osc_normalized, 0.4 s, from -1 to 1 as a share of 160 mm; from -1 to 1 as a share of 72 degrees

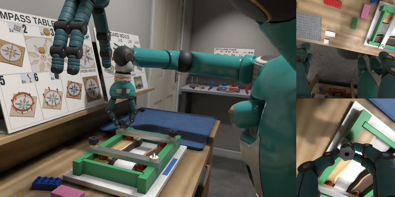R 552 -103 966, 0 0 -100, -90 -43 0, 21, tips 0 -19 145, 12 20 146, -12 19 146. L 470 337 1199, 0 0 -100, 0 -100 0, 126, tips 0 75 145, 12 -74 147, -12 -74 147. Base. Camera 298 702 1218, 19 -96 -19, -98 -20 5

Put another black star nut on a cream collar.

[0.003, -0.001, -0.001, 0.000, 0.000, -0.056, 0.90, 0.000, 0.000, 0.000, 0.000, 0.000, 0.000, 0.000, 0.000, 0.000, 0.000, 0.000, 0.000, 0.000, 0.000, 0.000, -1.00, 0.000, 0.000, 0.000, 0.000, 0.000, 0.000, 0.000, 0.000, 0.000, 0.000, 0.000, 0.000]
